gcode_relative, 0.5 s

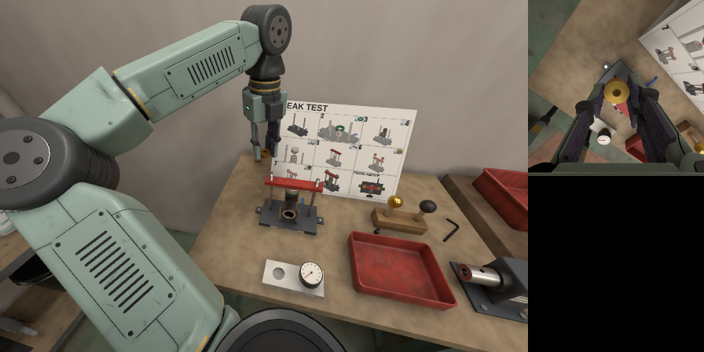R 638 96 215, 0 1 -100, 69 -73 0, 29. Base. Head 11 41. Camera 239 17 484, 74 15 -66, 20 -98 0

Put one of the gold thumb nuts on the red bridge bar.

G91 G1 X-27.2 Y-22.8 Z-16.5 A-0.4 B0.0 C5.6 S0.0
